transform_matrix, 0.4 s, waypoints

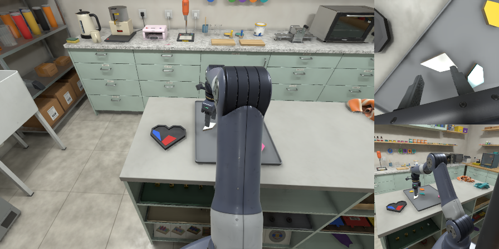R 565 -188 60, 0 0 -100, 61 -79 0, 52. Base. Head -20 42. Camera 20 125 591, 70 -26 -67, -34 -94 0
matrix: 0.793 0.609 0.000 0.565 0.609 -0.793 0.005 -0.188 0.003 -0.004 -1.000 0.060; gripper: 0.052
base: 0.000 0.000 0.000
head: -0.350 0.732

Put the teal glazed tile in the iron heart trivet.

matrix: 0.817 0.576 0.003 0.573 0.576 -0.817 0.002 -0.280 0.003 0.000 -1.000 0.042
head: -0.352 0.731
